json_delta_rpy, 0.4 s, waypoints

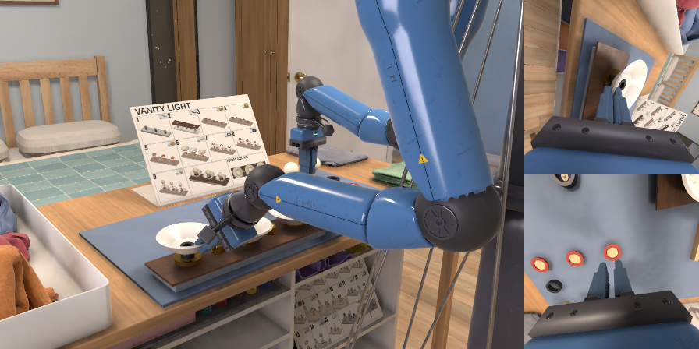R 485 -309 908, 0 0 -100, 21 98 0, 14. L 401 185 894, 72 -5 -70, 69 -6 72, 5. Base. Camera -226 811 1319, 58 -75 -31, -79 -61 0

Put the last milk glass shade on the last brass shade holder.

{"right": {"position": {"x": 0.2, "y": -0.1, "z": -0.2}}, "left": {"position": {"x": 0.4, "y": 0.0, "z": -4.2}, "rotation": {"roll": 0.0, "pitch": -0.1, "yaw": 0.0}, "grip": 0.00}, "base": {"forward": 0.1, "left": 0.1, "turn_left": 0.0}}
